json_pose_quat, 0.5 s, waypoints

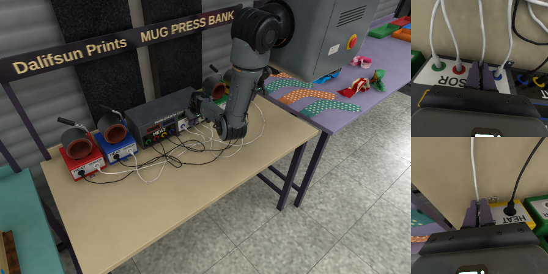R 453 -254 850, 26 0 -97, -1 100 0, 10. L 472 175 851, 34 0 -94, 0 100 0, 10. Base. Camera -450 789 1730, 59 -46 -66, -61 -79 0
{"right": {"position": [0.453, -0.254, 0.850], "rotation": [0.131, -0.003, 0.991, 0.001], "gripper": 0.010}, "left": {"position": [0.472, 0.175, 0.851], "rotation": [0.174, -0.001, 0.985, -0.002], "gripper": 0.010}, "base": [0.000, 0.000, 0.000]}

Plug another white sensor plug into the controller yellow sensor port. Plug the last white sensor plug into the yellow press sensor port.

{"right": {"position": [0.455, -0.253, 0.851], "rotation": [0.132, -0.003, 0.991, 0.001], "gripper": 0.000}, "left": {"position": [0.469, 0.176, 0.849], "rotation": [0.181, 0.000, 0.983, 0.000], "gripper": 0.000}}
